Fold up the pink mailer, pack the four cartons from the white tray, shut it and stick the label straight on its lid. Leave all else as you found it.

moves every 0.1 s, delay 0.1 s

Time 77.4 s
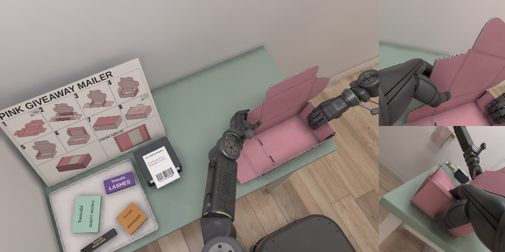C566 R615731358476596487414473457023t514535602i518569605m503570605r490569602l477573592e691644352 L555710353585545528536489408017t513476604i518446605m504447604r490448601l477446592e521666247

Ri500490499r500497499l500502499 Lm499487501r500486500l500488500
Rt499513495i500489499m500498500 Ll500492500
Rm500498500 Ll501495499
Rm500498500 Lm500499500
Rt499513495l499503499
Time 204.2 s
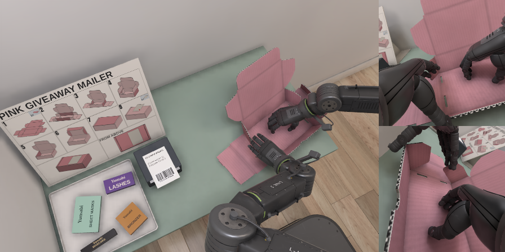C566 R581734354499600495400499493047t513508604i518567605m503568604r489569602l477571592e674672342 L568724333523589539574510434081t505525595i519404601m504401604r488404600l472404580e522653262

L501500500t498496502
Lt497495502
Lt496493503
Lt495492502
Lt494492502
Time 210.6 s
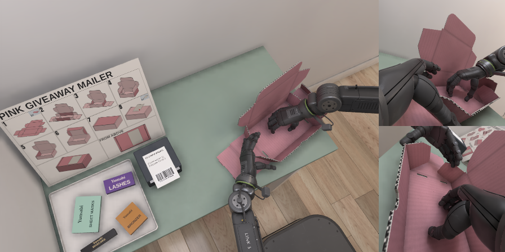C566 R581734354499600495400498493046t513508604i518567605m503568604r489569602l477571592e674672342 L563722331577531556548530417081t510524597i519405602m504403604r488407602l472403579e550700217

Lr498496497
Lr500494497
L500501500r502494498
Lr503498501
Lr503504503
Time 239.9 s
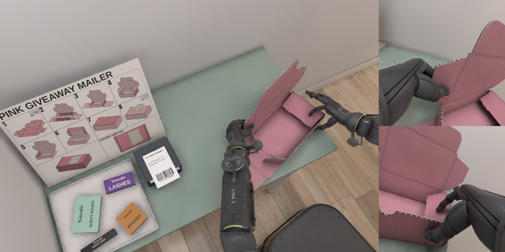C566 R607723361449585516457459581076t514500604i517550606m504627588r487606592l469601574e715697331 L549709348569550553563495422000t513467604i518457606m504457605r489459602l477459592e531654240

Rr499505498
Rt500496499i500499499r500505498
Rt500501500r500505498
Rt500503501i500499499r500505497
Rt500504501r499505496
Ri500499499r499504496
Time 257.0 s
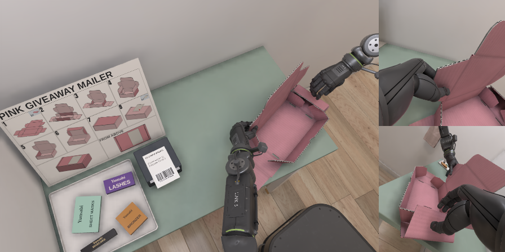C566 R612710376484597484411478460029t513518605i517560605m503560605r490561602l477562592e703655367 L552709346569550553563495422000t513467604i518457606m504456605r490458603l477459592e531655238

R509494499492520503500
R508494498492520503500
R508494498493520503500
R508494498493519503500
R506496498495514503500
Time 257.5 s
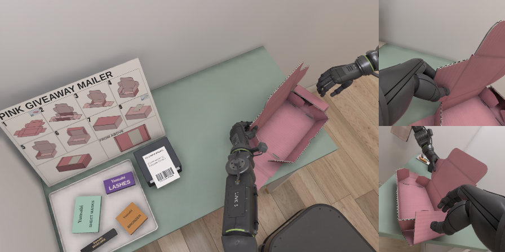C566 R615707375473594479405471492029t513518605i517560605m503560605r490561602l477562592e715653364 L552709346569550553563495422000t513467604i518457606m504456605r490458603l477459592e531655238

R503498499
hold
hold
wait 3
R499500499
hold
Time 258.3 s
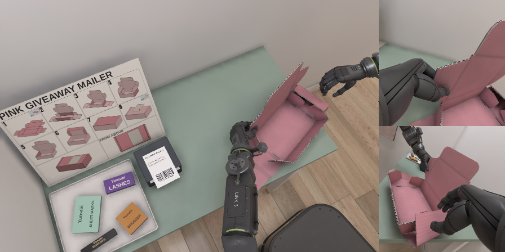C566 R616706375469593479405469502029t513518605i517560605m503560605r490561602l477562592e719653363 L552709346569550553563495422000t513467604i518457606m504456605r490458603l477459592e531655238

hold
hold
Rt499493500i500507500m500508500r500507500l500507500
Rt497480500i500518500m500514501r500515500l502508500
Rt497480500i500518500m500518502r500514500l501514497
Ri501518498m500518500l500512497
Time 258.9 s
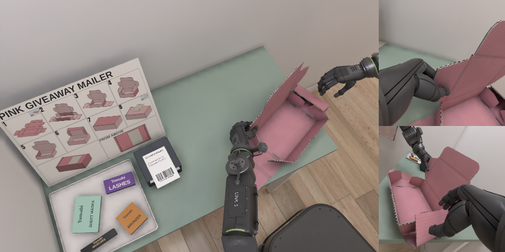C566 R616706375469593479405469502053t511506605i517572606m503571606r490572602l478570592e719653363 L552709346569550553563495422000t513467604i518457606m504456605r490458603l477459592e531655238

Rt499495499i501515497m501518498l499510497
Ri501512497m500518497l500506498
Ri500508498m500518495l500505498
Ri500506498m500518493
Ri500505498m500516492l499503499
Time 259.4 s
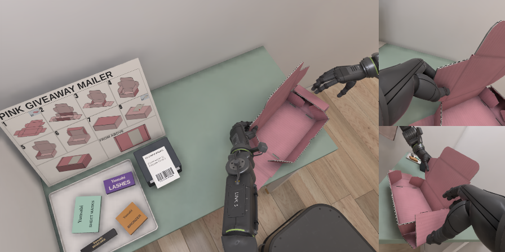C566 R616706375469593479405469502081t509497604i518593602m503600603r490577602l478584588e719653363 L552709346569550553563495422000t513467604i518457606m504456605r490458603l477459592e531655238

Ri500505498m500512494l499503499
Rm500508497l499503499
Rm500505498
Rm500505498
R500500499500501500500m500505497
R502501496498508501500e504493500 L502505500
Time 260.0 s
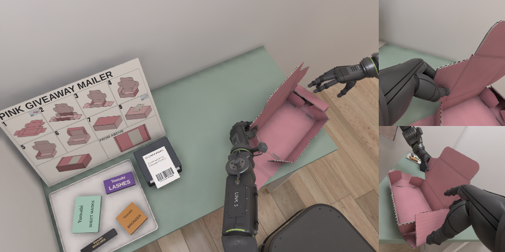C566 R616706375469593479405469502081t509497604i518599600m503619594r490577602l477587586e719653363 L552709346569550553563495422000t513467604i518457606m504456605r490458603l477459592e531655238

R504502493496515502500 Lt501465479i497527483
R505503492496518502500m500501499 L502505500
R505504492496518502500 L503505500
R504503492496516503500e503485502 L503505501
R503503492496514503500e505497498
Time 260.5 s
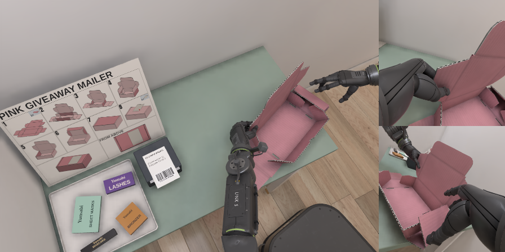C566 R617708372463591482409468524081t509497604i518599600m503622592r490577602l477587586e722647363 L552709346569550553563495422000t513467604i518458606m504457605r490458603l477459592e531655238

R501503492496512503500 L503505501
R501504494496512502500 L504505501
R501506496496514502500
R501509498496518503500
R500510498495521504500
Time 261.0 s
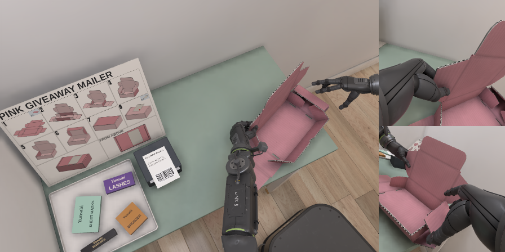C566 R617709369456589484417467544081t509497604i518599600m503622592r490577602l477587586e726654359 L552709346569550553563495422000t513467604i518458605m504457605r490458603l477459592e532655238

R500511500495523504500
R500511500495524504500
R500512499495524504500
R499512499495524504500
R498512498495523504500
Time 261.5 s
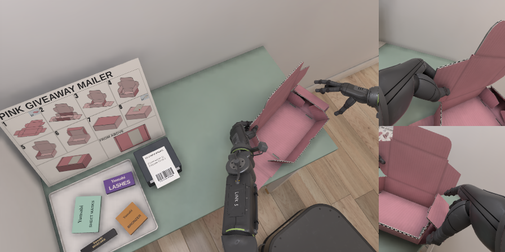C566 R617714369448585494439468572081t509497604i518599600m503622592r490577602l477587586e729671349 L552709346569550553563495422000t513467604i518458605m504457605r490458603l477459592e532655238

R498512498494523504500
R499512497494523503500
R498512497495520503500
R498512497
R496514497t504500500 L504505502
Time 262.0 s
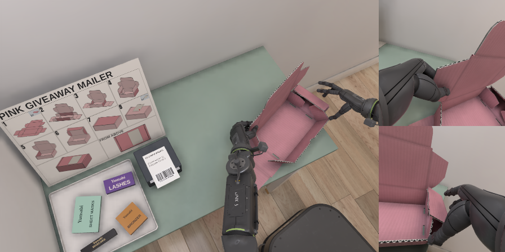C566 R617718369443582505468472590081t505498604i518599600m503622592r490577602l477587586e725686339 L552709346569550553563495422000t513467604i518458605m504457605r490458603l477459592e532655239

R495514497t507500500
R497511498t508500500
Rt507502500
Rt506504501
Rr499499500
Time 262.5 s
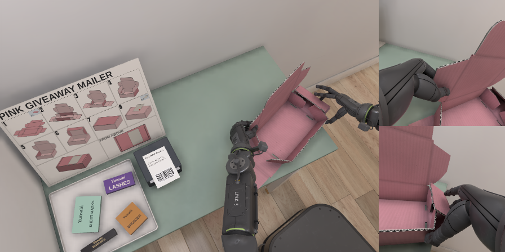C566 R616723368443582506470472591081t513497603i518599600m503622592r490578602l477587586e723690336 L552709347569550553563495422000t513467604i518458605m504457605r490458603l477459592e532655239

Rt504504500r499498500
Rt502503500r499496500
Rr500495500
Rt501504500r501494501
hold
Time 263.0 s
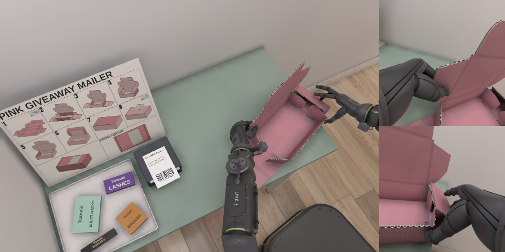C566 R616723368443582506470472591081t516499604i518599600m503622592r489578602l477587586e723690336 L552709347569550553563495422000t513467604i518458605m504457605r490458603l477459592e532655239

hold
hold
hold
R500500498503505500500e497505496 L503505502
R501498497506509501500
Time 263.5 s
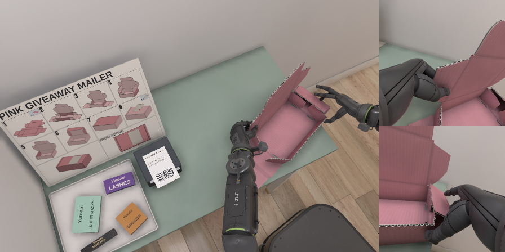C566 R616723368443582507470471591081t516501604i518599600m503622592r489577602l477587586e723690336 L552709347569550553563495422000t513467604i518458605m504457605r490458603l477459592e532655239

R502496497508512501500 L502505503
R503495498508513501500t500497501r500503499 L503504503
R504498499504514500500t500499501 L503504503
R504500500499516499500t500501500
R504502501495517499500t500502500r500501500
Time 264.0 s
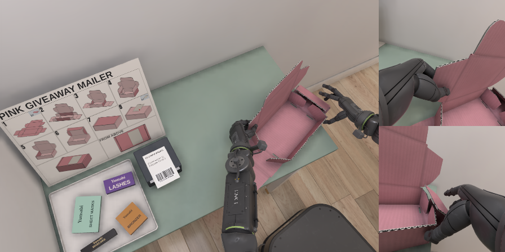C566 R617722367446580524487463592081t515500604i518599600m503622592r489577602l477587586e720696330 L551709348569550553563495422000t513467604i518458605m504457605r490459602l477459592e532655240

R504502501494516498500t500503500
R503503502491509498500t501505500
R501504503489502498500
R499504504487497498500t501505500
R498504504487494498500t500504500
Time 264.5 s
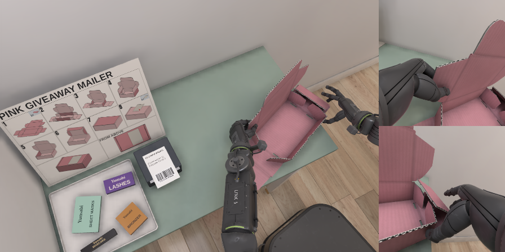C566 R618723368451585521500476597081t515503604i518599600m503622592r489577602l477587586e715700327 L551709348569550553563495422000t513467604i518458605m504457605r490459602l477459592e532655240

R497503503492490499500t500502500
R495501502497487500500t500500501r501498500
R493501501501485501500t500498500r502496501
R492501500502484501500t500496500r503493501
R491501499504485502500t500495500r504489502
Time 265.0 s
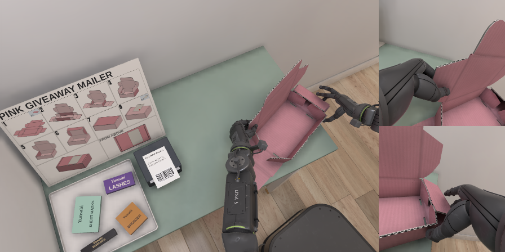C566 R616724369451587507484483597081t514503604i518599600m503622592r488581601l476587586e717696332 L552709348569550553563495422000t513467604i518458605m504457605r490459602l477459592e532655240

R491501498506487503500t500495500r504487502e506492508
R490502497506488504500r505487501e505495505
R490503496507488504500t500496500r505486501
R488503492508489505500t501497500r504485500
R486504489509491507500t502502500
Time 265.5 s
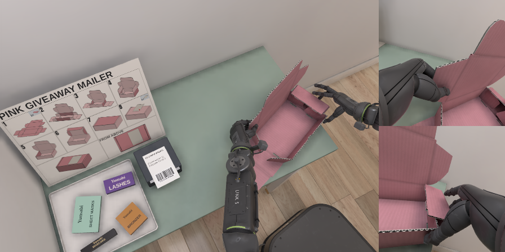C566 R614722369446584509469471590081t514495604i518599600m503622592r492576602l476587586e719693335 L552709347569550553563495422000t513467604i518458605m504457605r490459602l477459592e532655240

R486506488508492507500t501501500r500488501
R487507489505493506500r496491502
R489508491503494504500t501502500r493494503
R490509493501496502500r493495503
R493508496500497501500r493495502
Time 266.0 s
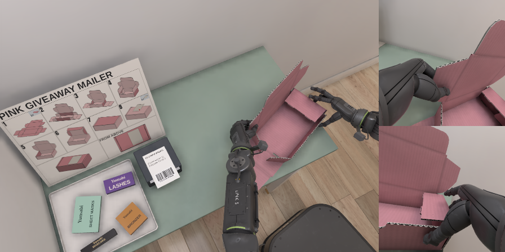C566 R609722364438577514464457583081t514495604i518599600m503622592r489575604l476587586e719696330 L552709347569550553563495422000t513467604i518458605m504457605r490459602l477459592e532655240

Rt500504501r496501499
Rr500507496
Rr506508496
Rr507507496
Rr508506497
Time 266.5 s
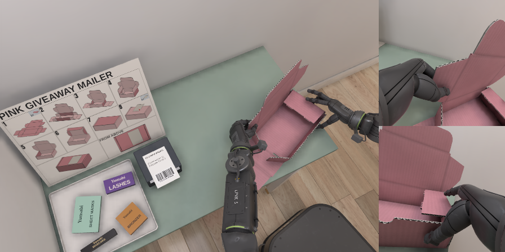C566 R608723364438577512463457582081t514496604i518599600m503622592r488579601l476587586e719697329 L552709348569550553563495422000t513467604i518458605m504457605r490459602l477459592e532655240

R499500501501500498500 L504504499
R498500502501499497500 L505504498
R497501503502499495500 L505504497
R497501503502499495500 L505504497
hold
